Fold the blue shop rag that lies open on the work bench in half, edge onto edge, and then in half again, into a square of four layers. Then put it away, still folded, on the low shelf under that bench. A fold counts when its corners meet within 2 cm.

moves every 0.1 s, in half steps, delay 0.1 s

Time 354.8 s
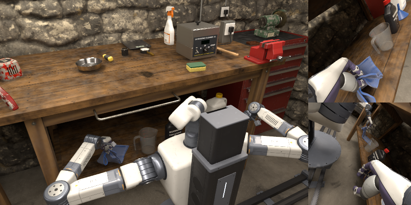C530 R612717514501600501400501508031t515524625i521570626m504569625r487570621l472572609e667675441 L428731505503599513483513402002t516465625i523448626m504447625r487453622l472451610e404694395

L514492577486500502500e496566625
L514498575486500504500e503544619
L514506575486500504500e511536613
L514512575486500504500e516524606
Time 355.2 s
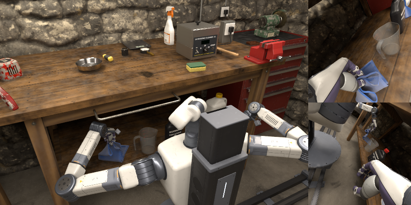C530 R612717514502600501400501509031t515524625i521570626m504569625r487570621l472572609e667675441 L430729520501600504483504401002t516465625i523448626m504448625r487453622l472451610e402709420

L512516569486500502500
L510522560488500503500t501474490
L508522545490500503500
L507520533492500502500i497512495
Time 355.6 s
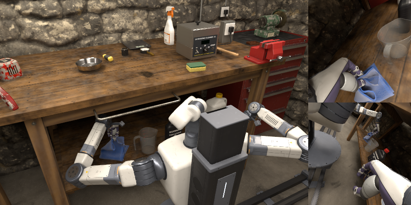C530 R612717514502600501400501508031t515524625i521570626m504569625r487570621l472572609e667675441 L433732534499600494483494402002t516465625i523448626m504448625r487453622l472451610e406712440

L503514520
L502506508
hold
L500500500
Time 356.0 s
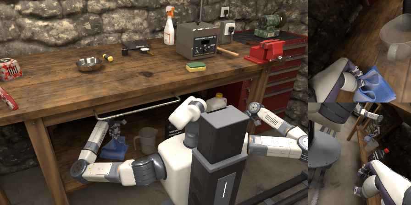C530 R612717514501600501400501508031t515524625i521570626m504569625r487570621l472572609e667675441 L434735539499600490483490402002t515465625i521448626m504448625r487453622l472451610e408713446

hold
hold
hold
hold
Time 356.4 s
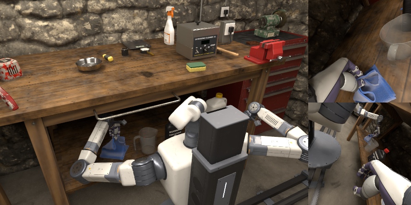C530 R612717514501600501400501508031t515524625i521570626m504569625r487570621l472572609e667675441 L434735539499600491483490402002t515465625i521448626m504448625r487453622l472451610e408713446

L500500500498500501500
hold
hold
L498486484504500499500
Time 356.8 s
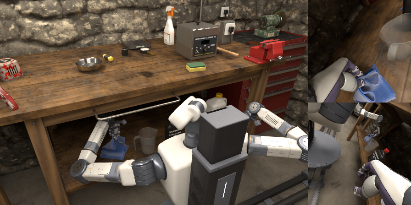C530 R612717514501600501400501509031t515524625i521570626m504569625r487570621l472572609e667675441 L434735539498599490483490402002t515465625i521448626m504448625r487453622l472451610e408713446

L496474468506500498500
L491470453508500500500
L492474446510500499500
L492484440510500497500
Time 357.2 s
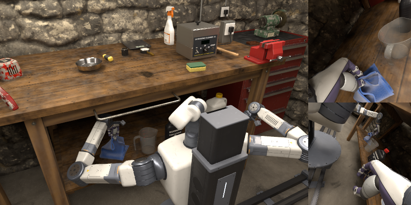C530 R612717514501600501400501509031t515524625i521570626m504569625r487570621l472572609e667675441 L433731533499600494483494402002t515465625i521448626m504448625r487453622l472451610e406712440

L492494438508500498500
L493508444506500498500
L496518453504500499500
L499526471
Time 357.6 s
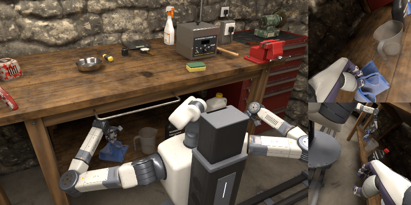C530 R612717514501600501400501509031t515524625i521570626m504569625r487570621l472572609e667675441 L431729521499600500484500401002t515465625i521448626m504448625r487453622l472451610e403710424

L500530492496500499500
L505530519492500500500
L509526541488500501500
L511520555485500504500
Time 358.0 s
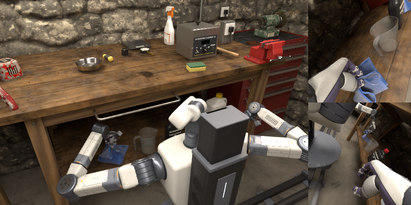C530 R612717514501600501400501509031t515524625i521570626m504569625r487570621l472572609e667675441 L431735519500600499483499401002t515465625i521448626m504448625r487453622l472451610e403711421

L510514560485500504500
L511516555488500503500
L509518547490500503500
L507518535492500502500
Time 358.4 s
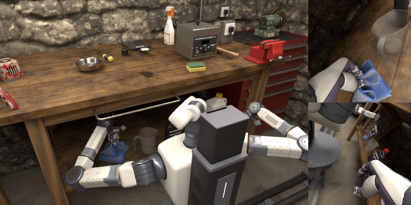C530 R612717514502600501400501508031t515524625i521570626m504569625r487570621l472572609e667675441 L433739530498599488484488402002t515465625i521448626m504448625r487453622l472451610e406715438

L505514526494500502500
L502508514
hold
hold
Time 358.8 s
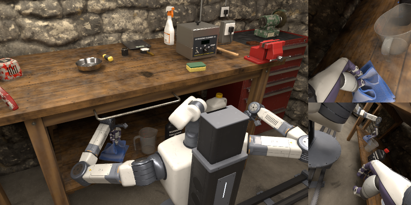C530 R612717514501600501400501508031t515524625i521570626m504569625r487570621l472572609e667675441 L434742536497599484484484403002t515465625i521448626m504448625r487453622l472451610e409716445

hold
hold
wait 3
L502504506
L502506514498500501500
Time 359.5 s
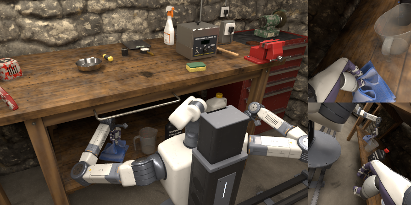C530 R612717514501600501400501508031t515524625i521570626m504569625r487570621l472572609e667675441 L434742536497599484484484403002t515465625i521448626m504448625r487453622l472451610e409716445

L504510522496500501500
L504514524496500501500
L505524526496500501500
L505528528496500501500
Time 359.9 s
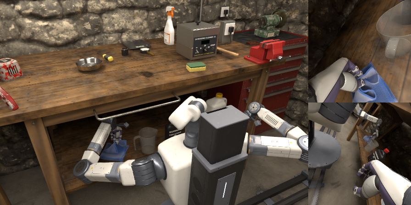C530 R612717514501600501400501509031t515524625i521570626m504569625r487570621l472572609e667675441 L435745540497598482484482403002t515465625i521448626m504448625r487453622l472451610e411717449

L505530528
L504526522498500501500
L501518512
hold
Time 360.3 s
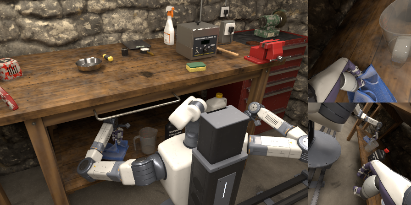C530 R612717514501600501400501509031t515524625i521570626m504569625r487570621l472572609e667675441 L436750545496598480484479403002t515465625i521448626m504448625r487453622l472451610e413718454

hold
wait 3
L504510507
L506520515
L507526519
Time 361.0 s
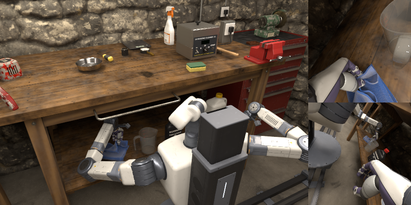C530 R612717514501600501400501508031t515524625i521570626m504569625r487570621l472572609e667675441 L436751546496598480484480403002t515465625i521448626m504448625r487453622l472451610e414719455

L507524517
L504524514
L503520510
L502514506t501480493i499509496m500503498r500497500l500498500
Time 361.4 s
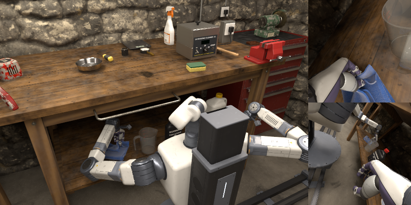C530 R612717514501600501400501508031t515524625i521570626m504569625r487570621l472572609e667675441 L437757549496598480484480403002t515465625i521448626m504448625r487453622l472451610e416721457

L501508502502500499500t500491497i500499499m500498500r500493500l500493500
L499504498510500497500t500499499i500491501m500494500r500489500l500490500
L499500496520500497500t500501499i500494499m500494500r501493500l500493500
L499500498518500497500t500504499i499494499m500493500r501492500l500493500
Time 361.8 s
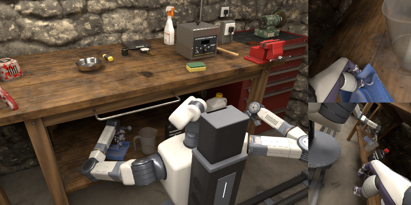C530 R612717514501600501400501508031t515524625i521570626m504569625r487570621l472572609e667675441 L438759550497598483483482403005t515464625i521443626m504444625r487447622l472445610e416722456

L501502502510500497500t500505499m500494500r500494500l500494500
L502500506506500498500t500507499i500496500r500493500l500494500
L502500506504500499500t500509499i500495500m500495500r500493500l500493500e497496497
L501500504506500498500t500508500l500494500
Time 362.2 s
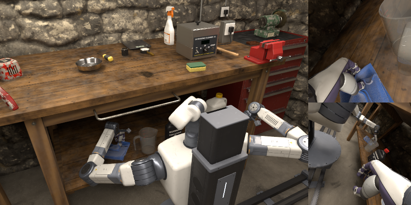C530 R612717514501600501400501509031t515524625i521570626m504569625r487570621l472572609e667675441 L438759551499600492483492402017t515469624i521437625m504437625r488438622l472436610e415724452

L501500504506500498500t500509500i500495500m500495500r500494500l500494500
L501500504506500498500t500503501
L500500506506500498500t500503501i500495500m500495500r500494500l500495500
L500500506506500498500t500501501r500496500
